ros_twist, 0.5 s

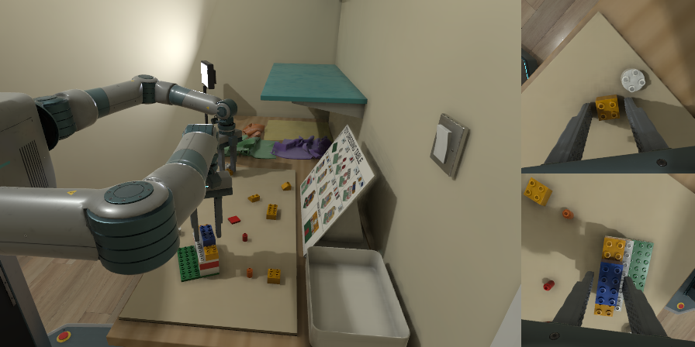R 529 45 874, 0 0 -100, -95 -31 0, 45. L 533 565 809, 0 0 -100, 65 76 0, 51. Base. Camera 658 -642 1384, 1 90 -44, 100 0 2

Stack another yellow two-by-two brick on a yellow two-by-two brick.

right_twist: {linear: {x: -0.002, y: -0.001, z: 0.001}, angular: {x: 0.00, y: 0.00, z: 0.00}}
right_gripper: {position: 0.044}
left_twist: {linear: {x: 0.000, y: 0.000, z: -0.001}, angular: {x: 0.00, y: 0.00, z: 0.00}}
left_gripper: {position: 0.011}
cmd_vel: {linear: {x: 0.000, y: 0.000}, angular: {z: 0.000}}
